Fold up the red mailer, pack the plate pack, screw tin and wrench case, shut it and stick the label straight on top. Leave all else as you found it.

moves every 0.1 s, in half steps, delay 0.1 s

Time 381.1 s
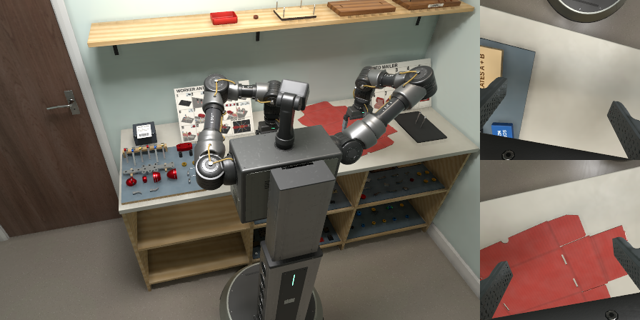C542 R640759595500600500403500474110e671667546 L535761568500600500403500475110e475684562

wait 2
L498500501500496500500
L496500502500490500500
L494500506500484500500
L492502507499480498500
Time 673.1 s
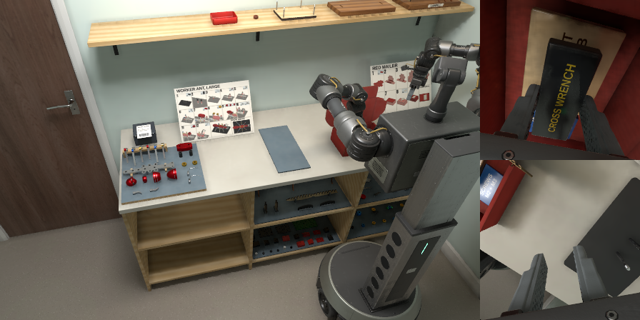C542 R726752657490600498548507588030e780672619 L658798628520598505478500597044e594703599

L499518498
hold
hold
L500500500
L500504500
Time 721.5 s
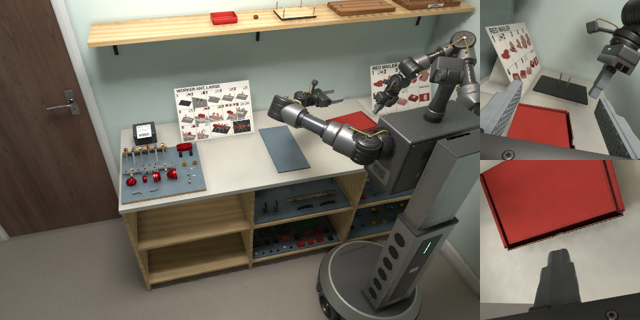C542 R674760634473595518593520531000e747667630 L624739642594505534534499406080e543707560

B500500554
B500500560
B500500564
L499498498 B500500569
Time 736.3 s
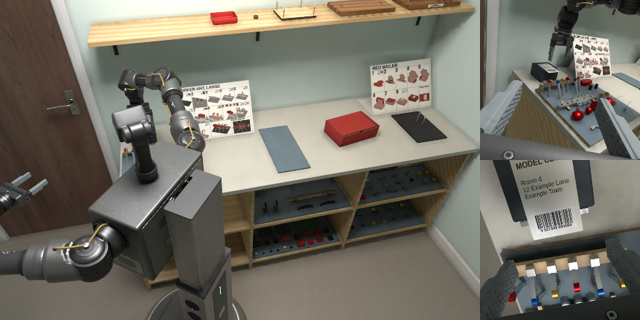C542 R371776624501600501596499527096e419690589 L304739491543505590590499457080e303707376

hold
hold
hold
R500506500
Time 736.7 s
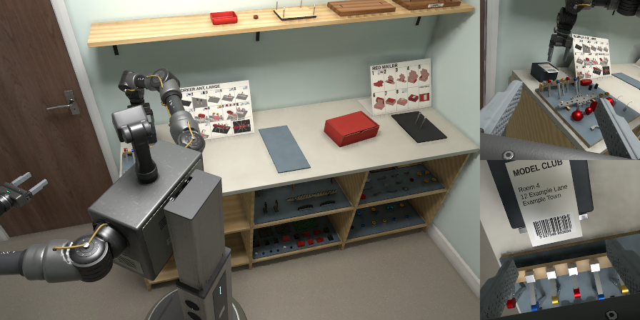C542 R371777625501600500596499526096e419690589 L304739491543505590590499457080e303707376

R497512499500500500496
R497522499
R496528500
R498534501500500500506e493530504
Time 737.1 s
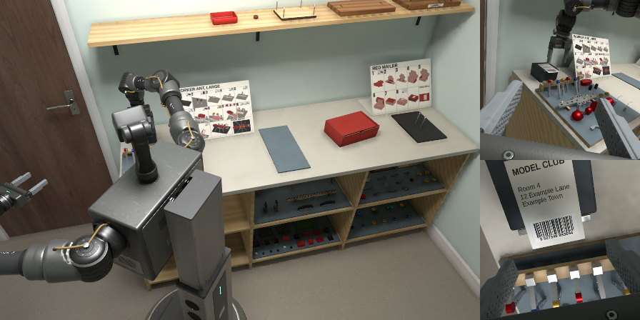C542 R371780625501600500596499526092e418692589 L304739491543505590590499457080e303707376

R497538499
R498540501
R498540501
R498534501
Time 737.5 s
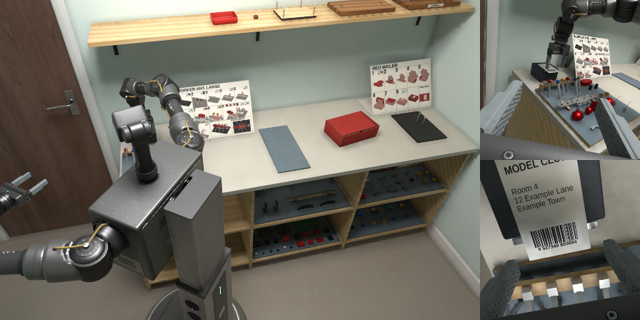C542 R370789625501600500596499527092e416699589 L304739491543505590590499457080e303707376

R498530501e496528502
R498524501
R500518500
R500508500
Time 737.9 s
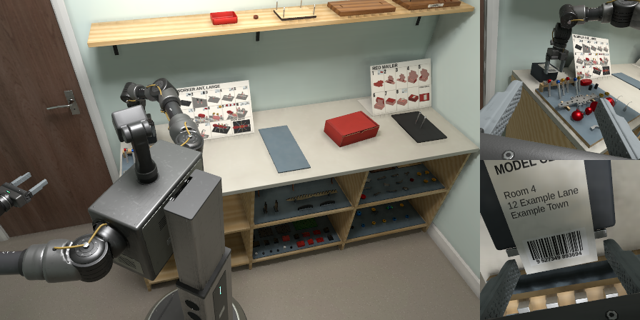C542 R370794626501600500596499526092e415703589 L304739491543505590590499457080e303707376

hold
hold
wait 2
R499500498500500500497
R496502497
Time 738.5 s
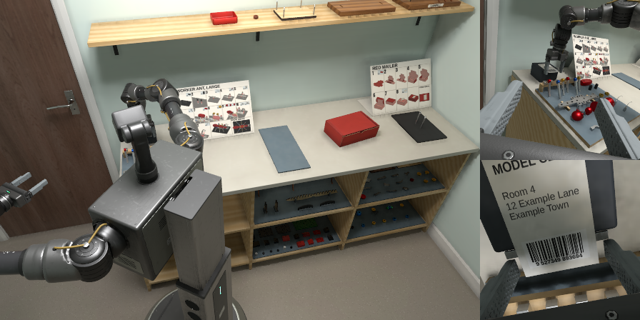C542 R370795625501600500596499527092e415704589 L304739491543505590590499457080e303707376

hold
R500500500500500500497
hold
R502500499500500500497
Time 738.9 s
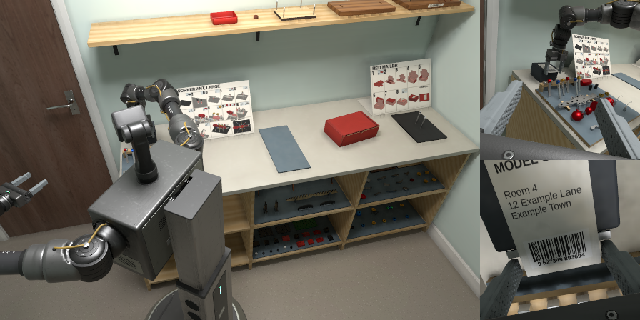C542 R369795625501600500596499526086e415704589 L304739491543505590590499457080e303707376

hold
hold
R500498500500500500497
hold
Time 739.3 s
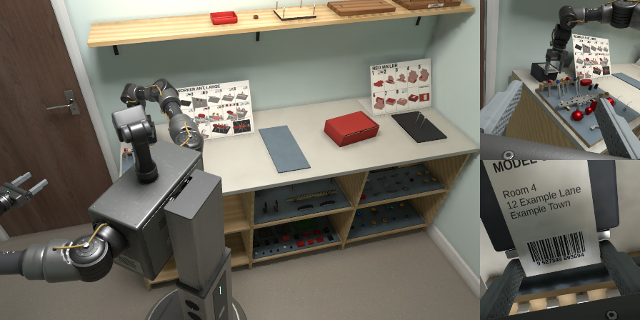C542 R370795625501600500596499526080e415704589 L304739491543505590590499457080e303707376

R500500500500500500497
R500500500
R497500499500500500497
hold
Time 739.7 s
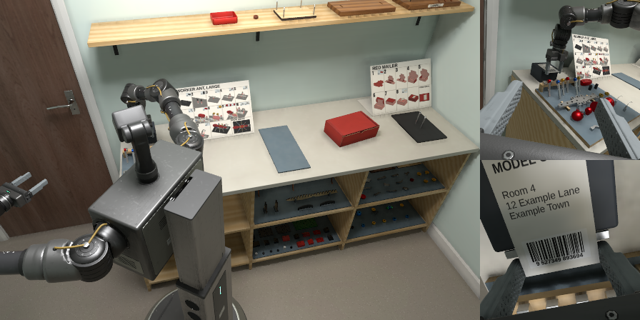C542 R370795625501600500596499526076e415704589 L304739491543505590590500457080e303707376

R497500499500500500497
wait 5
R499500498500500500495
R500498496
hold
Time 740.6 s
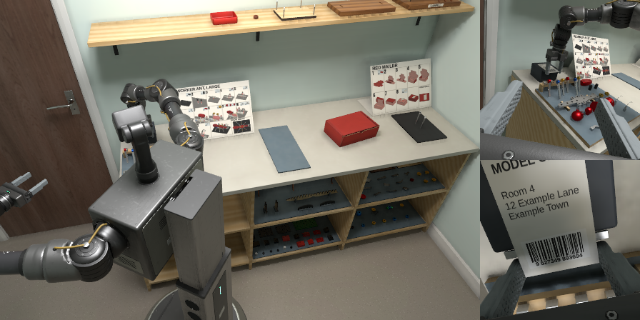C542 R370795625501600500597499526076e415704589 L304739491543505590590500457080e303707376

R502496492500500500497
R503494494
R503496494
R500500500
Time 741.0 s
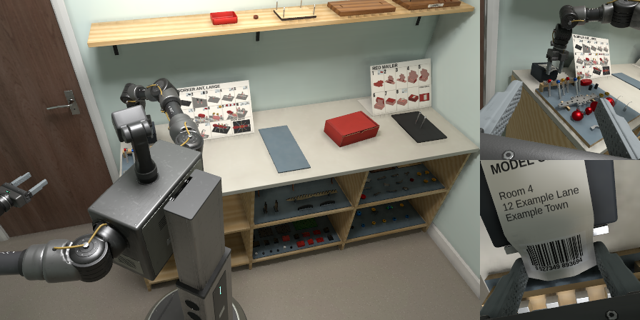C542 R370794624501600501596499526069e416703590 L304739491543505590590499457080e303707376

hold
hold
hold
hold
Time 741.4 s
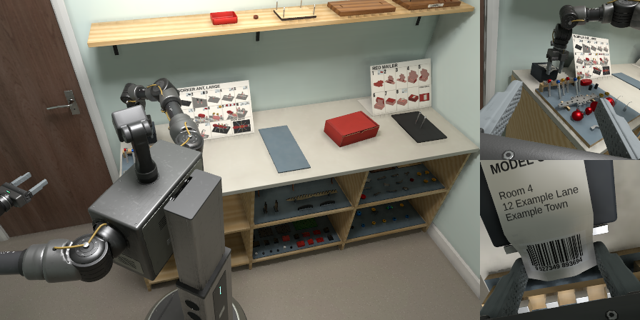C542 R370794624501600500597499526069e416703590 L304739491543505590590499457080e303707376

R500500500500500500506
R500500500
hold
hold
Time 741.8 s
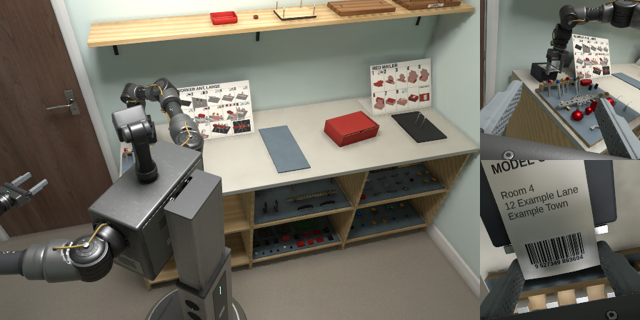C542 R370794624501600500597499526076e416703590 L304739491543505590590499457080e303707376

R502498499500500500507
hold
R500500500500500500507
hold
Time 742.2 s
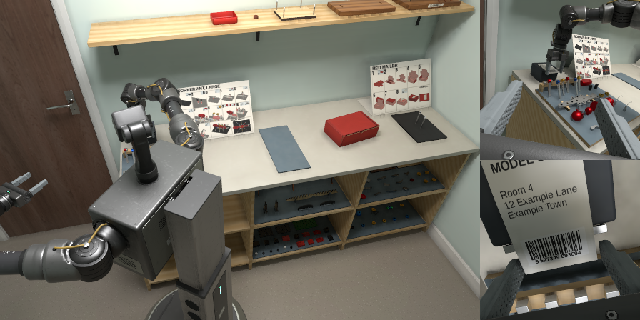C542 R370794624501600500597499526083e416703590 L304739491543505590590499457080e303707376

hold
R500494500
R500486500500500500504
R500474500
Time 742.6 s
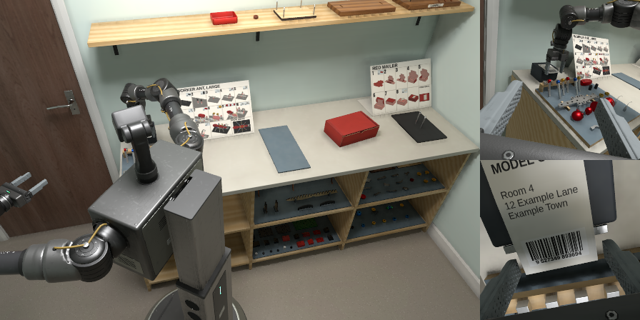C542 R370794624501600500597499526090e416703590 L304739491543505590590499457080e303707376

R498466501501502502500
R498466501503508505500
R499470498505512509504
R501476497506516511500
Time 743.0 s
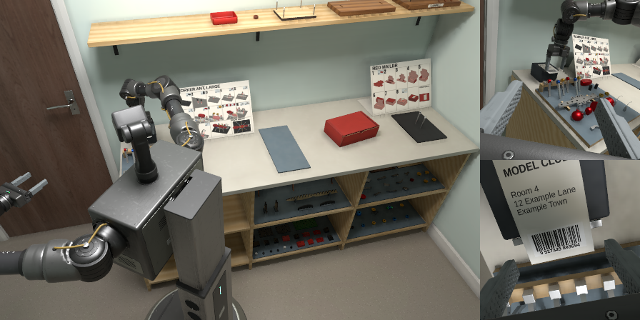C542 R370788624500600502597500524094e418699590 L304739491543505590590499457080e303707376

R498480496507520512500
R496486497508524514500
R497490499509526516500
R497494499510526518500
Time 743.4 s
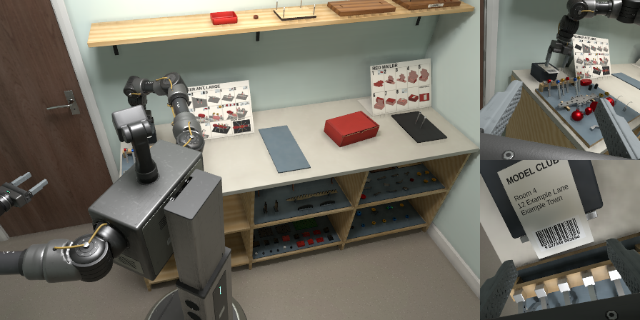C542 R369784624490599508599509508098e430698594 L304739491543505590590499457080e303707376

R497494499510528518500
R499494498510528518500
R497494499511528519504
R498494501510526518500
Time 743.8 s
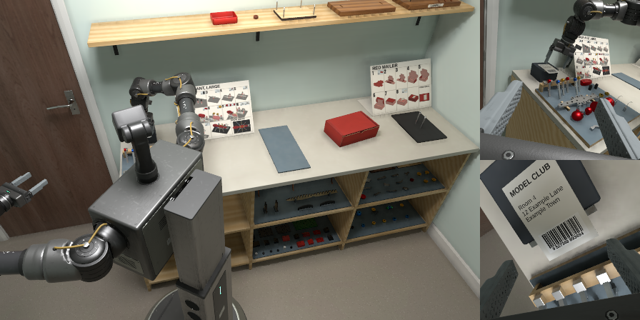C542 R369782624482597517598520491098e438699595 L304739491543505590590499457080e303707376

R500494500510526518500
R500494500510528518500
R500494500510528518500
R500494500510528518500
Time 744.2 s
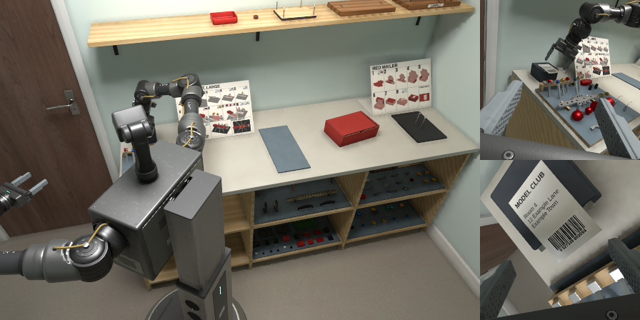C542 R369781624474592530589535472102e446702596 L304739491543505590590499457080e303707376

R501494497510526518500
R501494497510526518500e512500500
R501494497510528518504
R500492500510528518500
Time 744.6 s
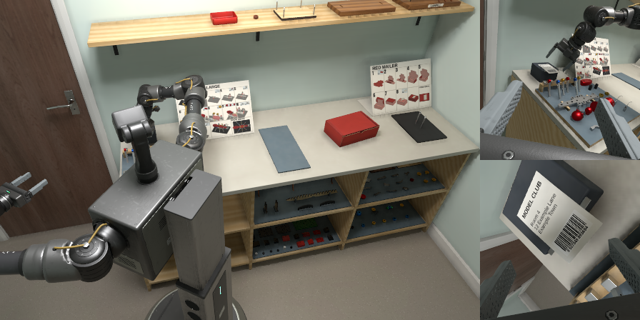C542 R369780624469585542577548458102e449702597 L304739491543505590590500457080e303707376

R503494501510528518500
R501492502511528517500
R503492501511526517504
R502492499510526518500
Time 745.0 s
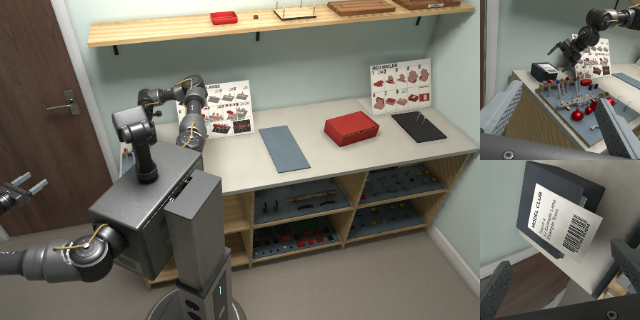C542 R369778624469578555560561448109e448703597 L304739491543505590590500457080e303707376

R502492499510528518500
R502492499511528517500
R503494501511528517500
R502496499510528518500
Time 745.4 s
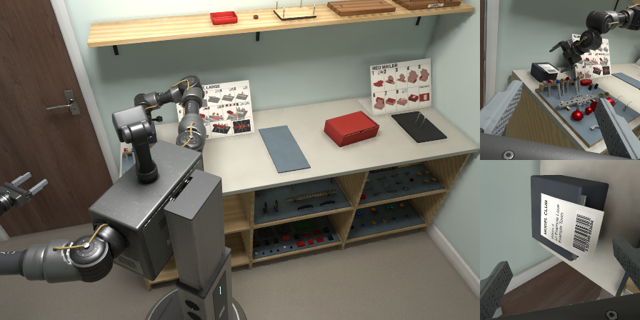C542 R369777624471570565544570444110e444704596 L304739491543505590590500457080e303707376

R504496500509526516500
R504496500509524516500e450490493
R504496500509522513500e446482489
R502500499508516510500
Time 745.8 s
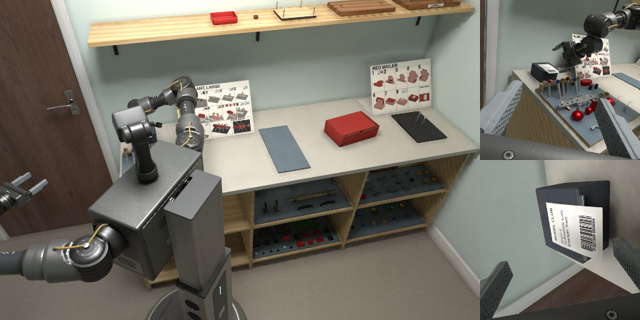C542 R370776624477561575521579442110e433702595 L304738491543505590590499457080e303707376

R502508499503510505500
hold
R501504502
hold
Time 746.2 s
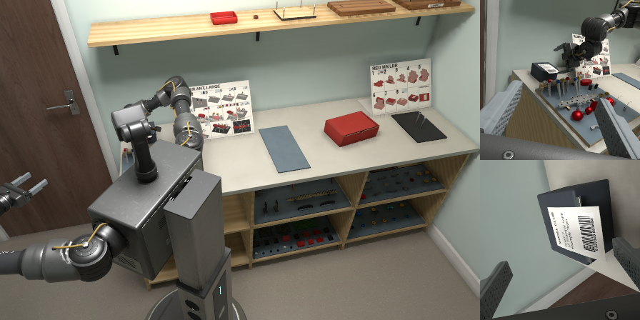C542 R370777624479559578515581443110e430703594 L304739491543505590590499457080e303707376

hold
hold
hold
R499502503
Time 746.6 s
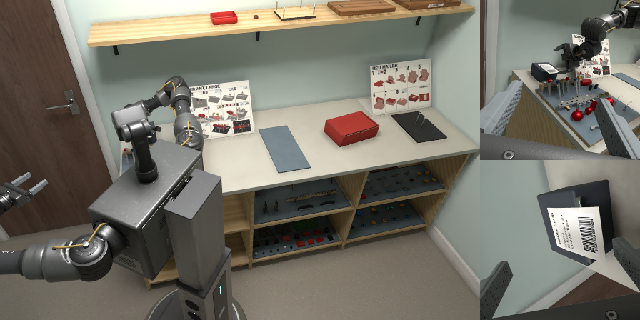C542 R370777624480559578515581443110e430703594 L304739491543505590590499457080e303707376

R498506505
R498510508
R497514511
R494516515
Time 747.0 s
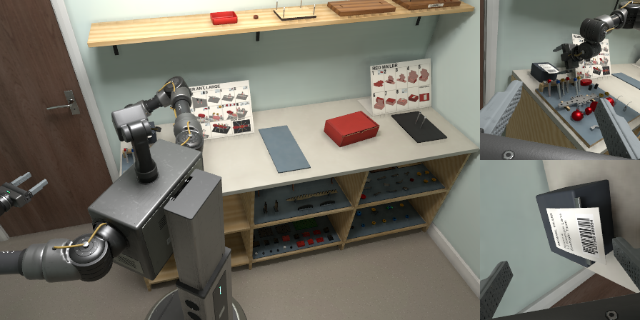C542 R370778625480559578515581443110e430704594 L304739491543505590590499457080e303707376

R494518517
R494518517
R495516516
R496514518
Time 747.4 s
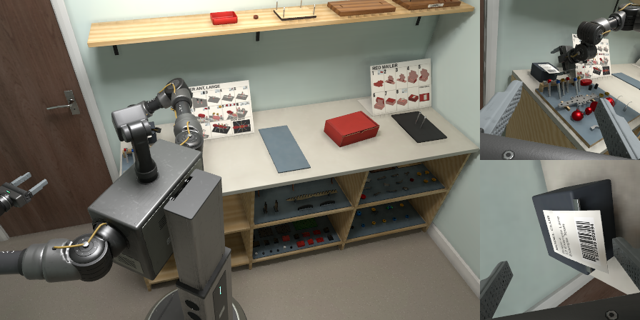C542 R368782629480559578515581443110e431706595 L304739491543505590590499457080e303707376

R498514517
R498514517
R498510517e501500502
R498506513
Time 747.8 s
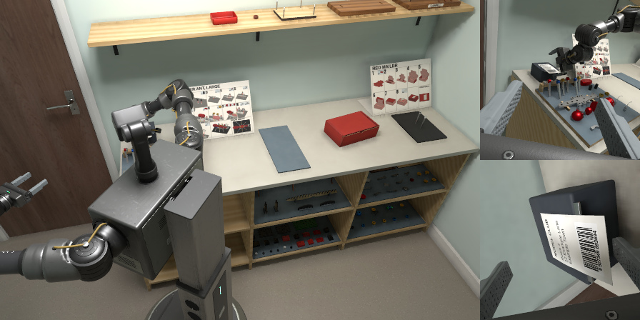C542 R368785632480559578515581443110e431707595 L304739491543505590590499457080e303707376

R497502506
R497502504
hold
hold
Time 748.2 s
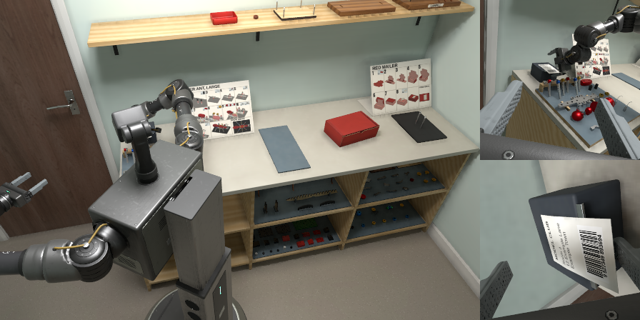C542 R367786634480559578515581443110e431707595 L304739491543505590590500457080e303707376

hold
hold
hold
R501498497
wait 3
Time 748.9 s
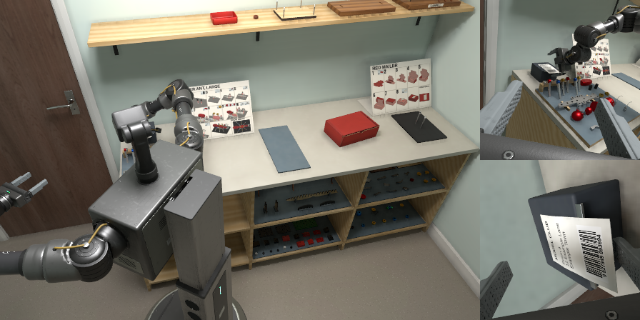C542 R367786634480559578515581443110e431707595 L304739491543505590590499457080e303707376

R500500500500500500492
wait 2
R500500500
R500500500500500500490
R502498499
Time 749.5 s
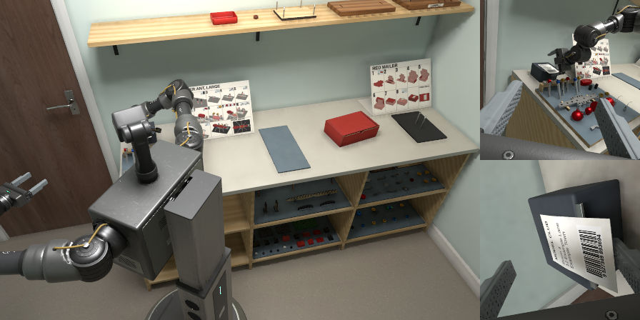C542 R367786634480559578515581443102e431707595 L304739491543505590590499457080e303707376

R502496499500500500488
R501498497
R500496500503500501488
R502498499
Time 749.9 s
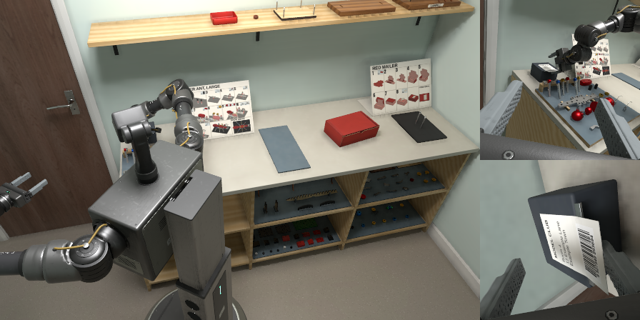C542 R368786633479560578516580442074e431707595 L304739491543505590590500457080e303707376

R500498500500500500487
R501498497
R501494497500500500488
R503496496
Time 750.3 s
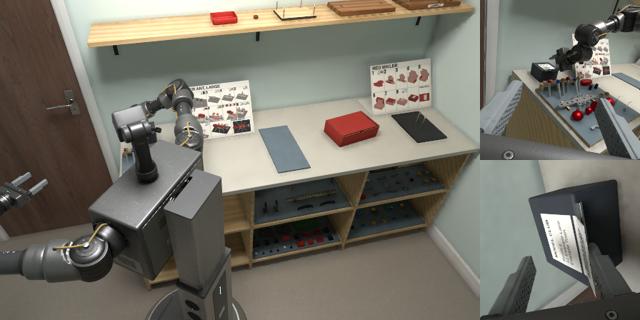C542 R368785633479559578516580443055e432707595 L304739491543505590590499457080e303707376

R503496496500500500489
R503496496
R501496497500502500490
R501496497
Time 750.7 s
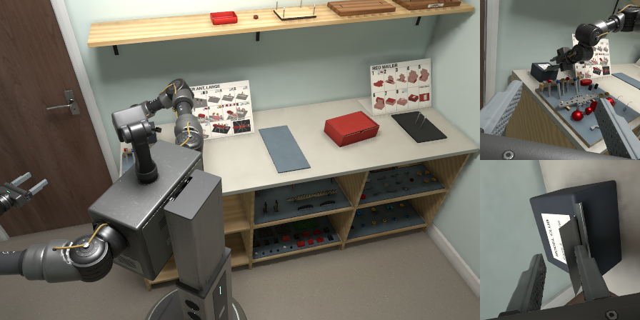C542 R368784632479559578516580443033e432707595 L304739491543505590590499457080e303707376

R498496496500500500492
hold
R502498499
R502500499500500500494
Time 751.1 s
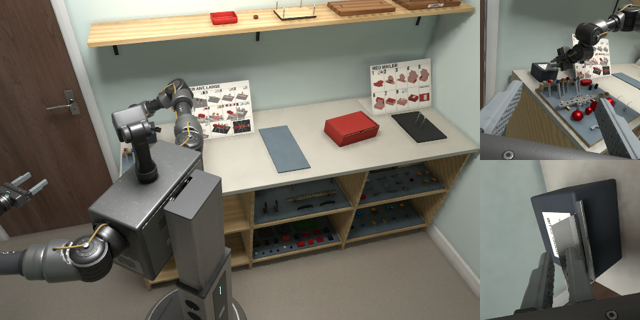C542 R368784631480559578515580443015e431706595 L304739491543505590590499457080e303707376

hold
R499498498
hold
hold
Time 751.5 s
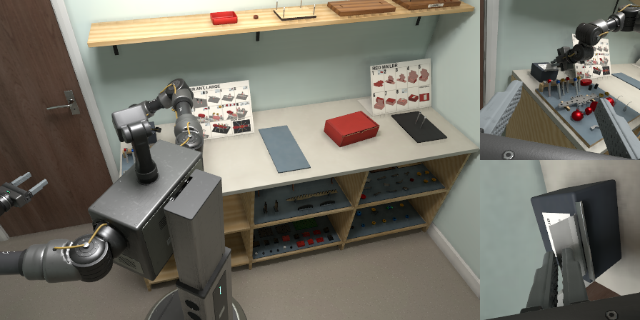C542 R368783631480559578515580443007e431706595 L304739491543505590590499457080e303707376

R502500499500500500493
hold
hold
hold
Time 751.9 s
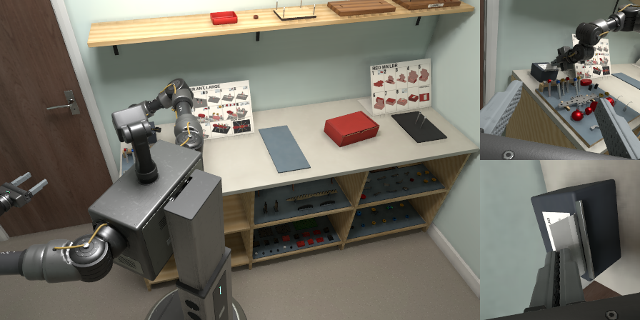C542 R368783631480559578516580443000e431706595 L304739491543505590590500457080e303707376

hold
R500498500
hold
hold
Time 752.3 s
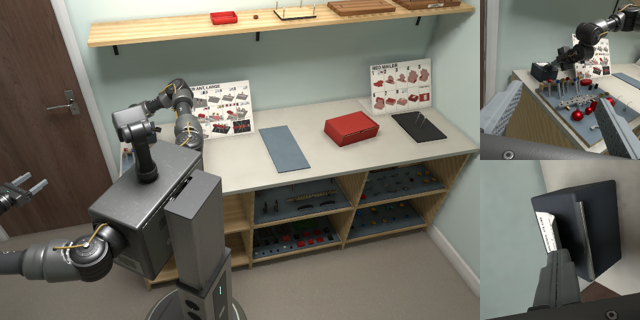C542 R368783631480559578515580443000e432706595 L304739491543505590590499457080e303707376

hold
R500496500
R500490500
R501482497
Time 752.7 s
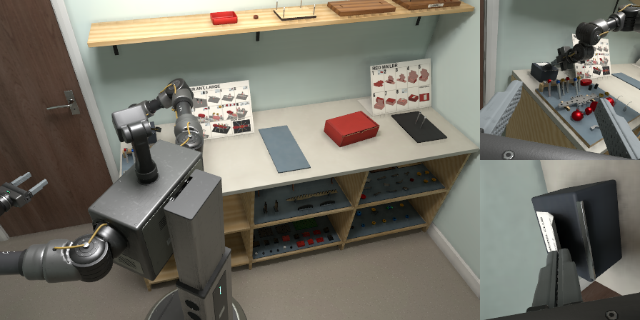C542 R368783631480559578515580443000e432706595 L304739491543505590590499457080e303707376

R503474496
R500466496
R500464496
R502464495
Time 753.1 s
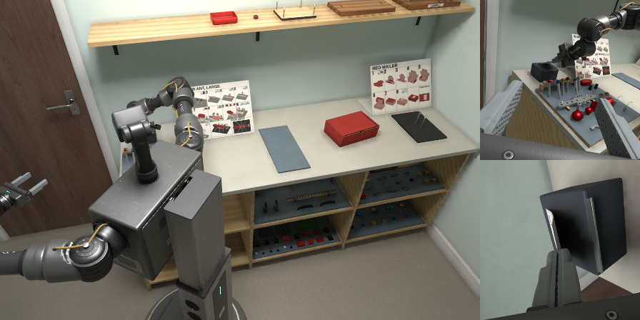C542 R368778631480559578515580443000e433704595 L304739491543505590590500457080e303707376

R504466495e504478498
R504464498
R501464497
R500464496
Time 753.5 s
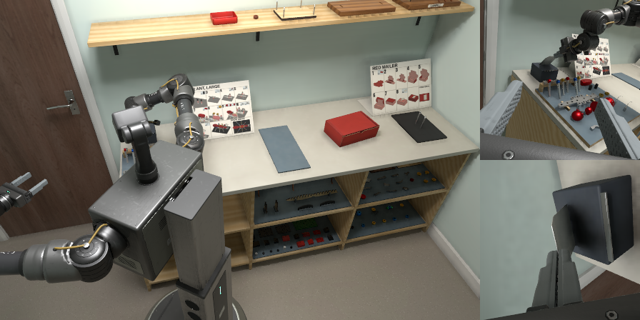C542 R369771630480559578516580443000e434700595 L304739491543505590590499457080e303707376

R501468493e495474496
R502468495e494466494
R500468496
R503470496e500476496
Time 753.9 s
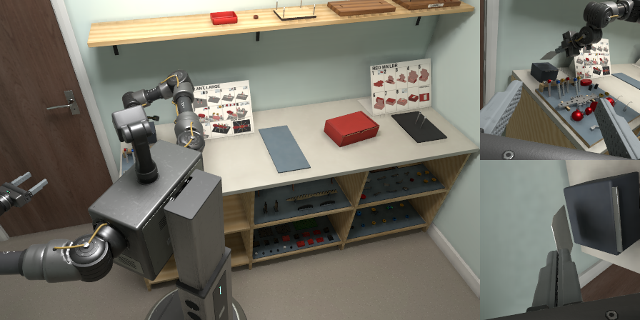C542 R369763629480559578516580443000e434693594 L304739491543505590590499457080e303707376

R503472496
R501480497e497476495
R501486497
hold
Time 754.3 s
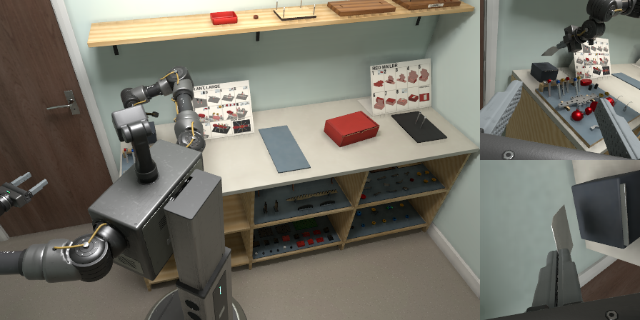C542 R369758628480559578515580443000e434690593 L304739491543505590590499457080e303707376

hold
R500500500
hold
R498500496
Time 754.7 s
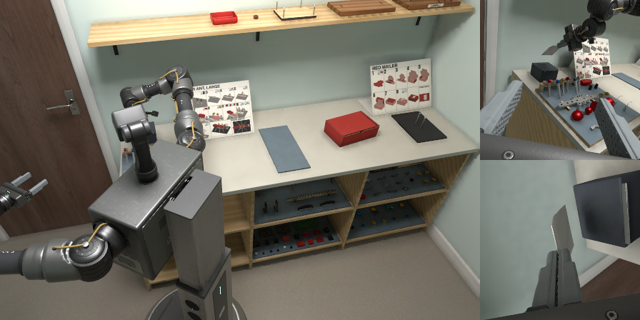C542 R369757628480559578515580443000e434689593 L304739491543505590590499457080e303707376

R493500488503496501500
R486498478503492501500
R478498464501488502500e487490493
R471498452501484502500
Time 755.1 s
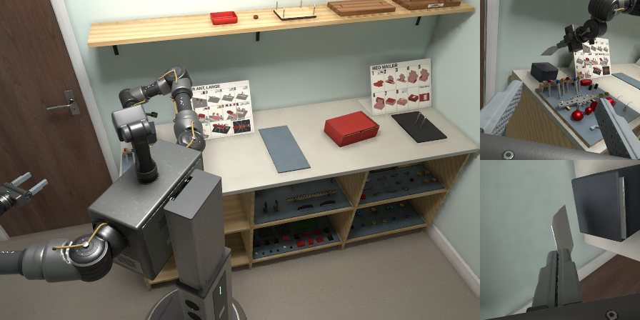C542 R366757623475558577518581444000e432688592 L304739491543505590590500457080e303707376

R463498438501478502500e472476486
R460498431501476502500
R459498429501474502500e466480484
R457500430503474501500
